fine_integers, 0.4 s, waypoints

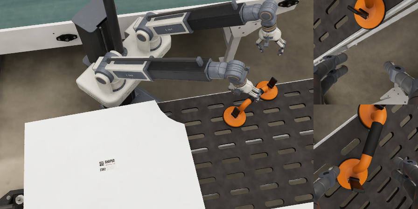R 712 38 158, 28 29 -91, 93 14 33, 86, tips 0 -52 145, 12 51 147, -12 51 147. L 693 303 182, 34 9 -93, -91 -21 -36, 60, tips 0 39 146, 12 -38 147, -12 -38 147. Camera 789 -685 1332, -28 34 -90, 80 60 -2
71237,3785,15751,19373,23436,6427,8574,0,-5222,14548,1152,5063,14669,-1151,5062,14670,69295,30293,18213,-22182,17609,-3072,5958,0,3874,14572,1152,-3794,14680,-1151,-3795,14680

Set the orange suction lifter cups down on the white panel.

71900,8673,14601,22932,17861,7494,8617,0,-5252,14546,1152,5099,14667,-1151,5099,14667,69341,30725,18265,-21497,18268,-3425,5968,0,3884,14604,1151,-3832,14683,-1152,-3832,14683
